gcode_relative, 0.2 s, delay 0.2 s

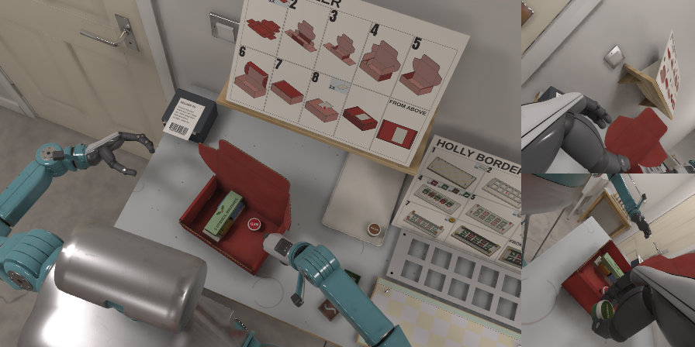R 341 -143 961, 19 -4 -98, 18 98 0, 27, tips 15 25 124, 21 66 126, 5 67 125. L 382 264 1041, -6 -100 -1, -100 6 0, 60, tips 15 -10 124, 21 -84 125, 4 -84 125. Base. Camera 9 -245 2281, 35 17 -92, 44 -90 0

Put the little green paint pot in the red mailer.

T1 G91 G1 X9.0 Y40.2 Z-8.8 A0.2 B0.1 C0.0 S11.8
T2 G91 G1 X0.0 Y0.0 Z0.0 A0.0 B0.0 C0.0 S60.5
